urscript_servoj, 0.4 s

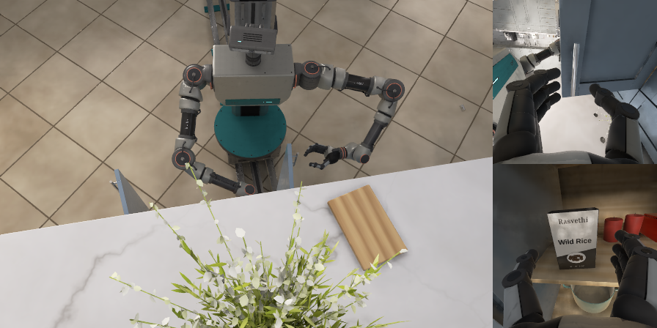R joints 65 14 -92 80 149 55 15, 776 8 95, 97 25 0, 25 -97 0, 120, tips 0 -70 145, 23 68 146, 0 68 147, -23 68 147. L joints 89 82 -128 110 -159 -62 130, 377 271 158, 20 -97 13, 98 21 0, 46, tips 0 33 145, 23 -30 146, 0 -31 147, -23 -31 147. Torso joints 288. Base. Camera 1136 -69 1790, -41 2 -91, 3 100 1
servoj([1.1326, 0.2494, -1.6084, 1.3992, 2.5920, 0.9632, 0.2549]) # right
rq_move(13) # right
set_thumb([0.000, -0.070, 0.145]) # right
set_index([0.023, 0.068, 0.146]) # right
set_middle([0.000, 0.068, 0.147]) # right
set_ring([-0.023, 0.068, 0.147]) # right
servoj([1.5459, 1.4384, -2.2414, 1.9128, -2.7794, -1.0781, 2.2724]) # left
rq_move(162) # left
set_thumb([0.000, 0.033, 0.145]) # left
set_index([0.023, -0.030, 0.146]) # left
set_middle([0.000, -0.031, 0.147]) # left
set_ring([-0.023, -0.031, 0.147]) # left
set_torso([0.288])
set_base([0.000, 0.000, 0.0000])

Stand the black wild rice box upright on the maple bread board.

servoj([1.1467, 0.1985, -1.5996, 1.2819, 2.5874, 0.8984, 0.2824]) # right
rq_move(12) # right
set_middle([0.000, 0.068, 0.146]) # right
servoj([1.5523, 1.4444, -2.2401, 1.9183, -2.7835, -1.0752, 2.2810]) # left
rq_move(161) # left
set_thumb([0.000, 0.033, 0.144]) # left
set_index([0.023, -0.030, 0.147]) # left
set_torso([0.286])
set_base([0.000, 0.000, -0.0001])
